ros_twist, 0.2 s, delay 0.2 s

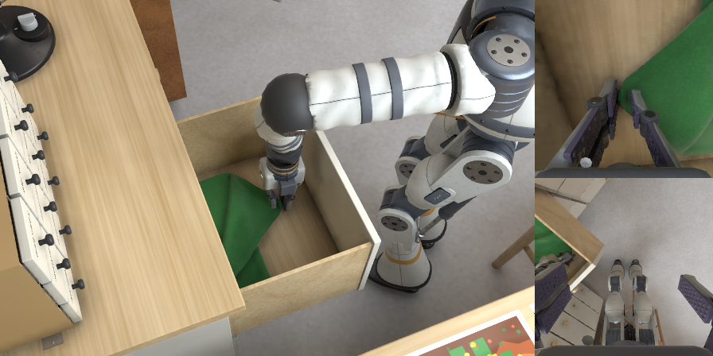R 405 29 962, 0 0 -100, 0 -100 0, 120. L 304 273 576, 2 3 -100, 78 63 3, 16. Camera 65 875 1739, 21 -47 -86, -91 -41 0

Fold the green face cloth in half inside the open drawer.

right_twist: {linear: {x: 0.000, y: 0.000, z: 0.000}, angular: {x: 0.00, y: 0.00, z: 0.00}}
right_gripper: {position: 0.120}
left_twist: {linear: {x: 0.014, y: 0.015, z: 0.000}, angular: {x: -0.03, y: 0.02, z: 0.00}}
left_gripper: {position: 0.007}
